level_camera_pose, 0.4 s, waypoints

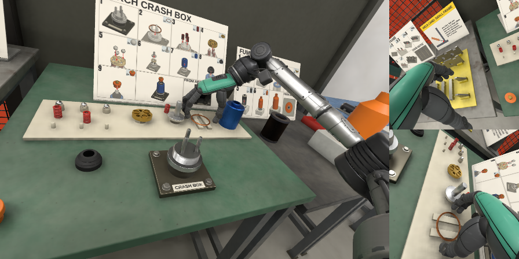R 89 241 482, 0 100 0, -100 0 -6, 71, tips 15 4 124, 23 89 125, 6 90 125, -10 40 66, -21 39 59. L -250 -14 74, 0 100 0, 64 0 -77, 96, tips 15 12 123, 21 -106 124, 4 -106 125, -13 -107 122, -28 -104 102. Base. Head -42 14. Camera 271, 14 51 85, 96 -27 0
R522560371500600500400500494071t500500500i500500500m500500500r500500500l500500500 L438496269500600500564500423096t500500500i500500500m500500500r500500500l500500500 B500500500 E500500

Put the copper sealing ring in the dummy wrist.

R522561370500600500400500495072 L437496269 B500500501
